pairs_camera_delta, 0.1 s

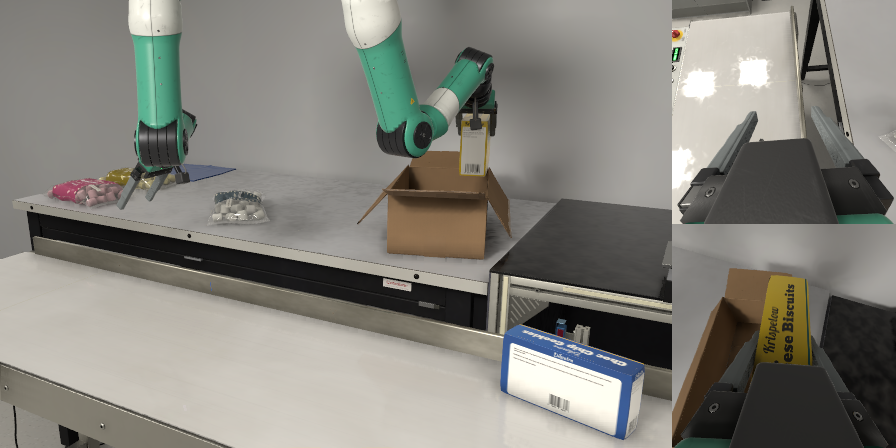R 330 -220 1526, 21 41 89, 96 6 -26, 61. L -477 -58 1551, -54 67 51, 48 -24 84, 80. Base. Camera 581, -1 -96 -27

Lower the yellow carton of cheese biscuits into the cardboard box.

R: position x=-15 y=+30 z=+53 rotation rx=+0.6 ry=-1.0 rz=-0.4 grip=-2 | L: position x=+0 y=+0 z=+0 rotation rx=+0.0 ry=+0.0 rz=-0.1 | base forward=+0 left=+0 turn_left=+0.0
